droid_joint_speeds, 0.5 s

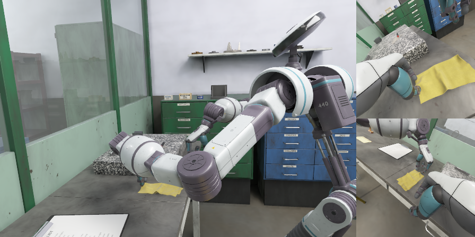R joints 98 4 -90 114 -123 66 -124, 396 338 959, -22 4 -97, 47 88 -7, 17, tips 22 32 153, 23 84 155, 9 55 93. L joints 1 64 25 98 98 -74 -52, 505 597 880, -7 -6 -100, -68 73 0, 8, tips 22 -39 152, 23 -81 154, 9 -53 89. Torso joints 473. Camera -533 1104 1401, 80 -56 -19, -58 -81 -4

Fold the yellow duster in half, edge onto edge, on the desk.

[-0.07, -0.34, -0.05, -0.24, -0.28, 0.11, 0.34, 0.85, 0.000, 0.000, 0.000, 0.000, 0.000, 0.000, 0.000, 0.000, 0.000, 0.33, 0.25, -0.39, -0.21, 0.35, -0.49, -0.86, 0.87, 0.000, 0.000, 0.000, 0.000, 0.000, 0.000, 0.000, -0.002, 0.002, 0.000]
